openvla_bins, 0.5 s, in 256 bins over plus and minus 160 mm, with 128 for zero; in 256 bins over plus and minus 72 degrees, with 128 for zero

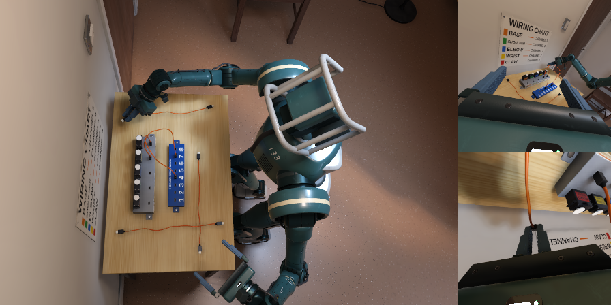R -383 -136 1515, -67 58 46, 54 81 -22, 12. L -51 312 1169, -75 -61 25, 66 -71 25, 110. Base. Camera 1505, 13 -35 -93

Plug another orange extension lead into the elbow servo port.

157 101 64 158 130 75 0 128 128 128 128 128 128 255 128 128 128
